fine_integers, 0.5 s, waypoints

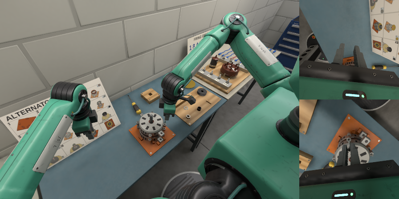R 408 48 149, 1 1 -100, -76 65 -1, 8. L 483 386 214, 0 0 -100, 95 -33 0, 24. Base. Camera 112 369 700, 57 -41 -71, -58 -82 1
40762,4835,14879,-13123,28369,0,783,48269,38576,21448,-25549,-18218,-51,2369,0,0,0

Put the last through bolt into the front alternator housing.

40857,4701,12264,-13107,28334,-23,0,48274,38570,21447,-25548,-18219,-50,2369,-2,-11,-4
